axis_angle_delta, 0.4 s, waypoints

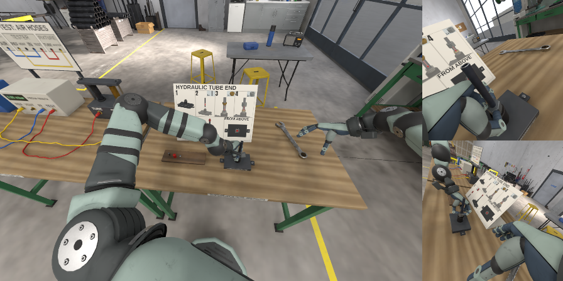R 594 -163 200, -34 24 -91, 57 82 0, 81, tips 13 -10 103, 18 89 104, 3 89 105, -11 90 102. L 527 77 59, 5 -41 -91, -99 -12 0, 10, tips 13 -23 89, 20 -55 90, 6 -36 60, -8 -34 53. Base. Head 25 49. Camera 127 32 613, 59 28 -76, 43 -90 0

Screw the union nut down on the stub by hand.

right position: -0.1 0.1 0.1; rotation: -0.83 -0.54 -0.17 0.1
left position: -0.2 -0.2 0.0; rotation: -0.01 0.01 -1.00 38.8; gripper: 0.0; thumb: 0.3 -1.7 -0.7; index: -0.2 1.7 -0.9; middle: 0.0 0.0 -0.3; ring: 0.0 0.0 -0.3
base: 0.0 0.0 0.0
